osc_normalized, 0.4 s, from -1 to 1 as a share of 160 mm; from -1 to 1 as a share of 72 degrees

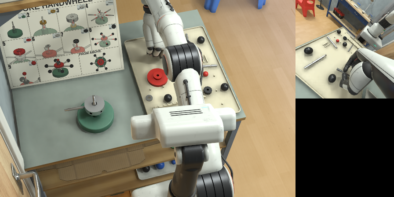R 697 -84 925, 14 2 -99, -98 -11 -14, 0, tips 24 52 154, 26 77 157, 9 63 91, -14 60 81, -31 59 74. Base. Camera -352 344 2333, 51 -19 -84, -30 -95 3

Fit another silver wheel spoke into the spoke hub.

[-0.001, 0.002, 0.044, 0.000, 0.000, 0.000, 0.99, 0.000, 0.000, 0.000, 0.000, 0.000, 0.000, 0.000, 0.000, 0.000, 0.000, 0.000, 0.000, 0.000, 0.000, 0.000, 0.000, 0.000, 0.000]
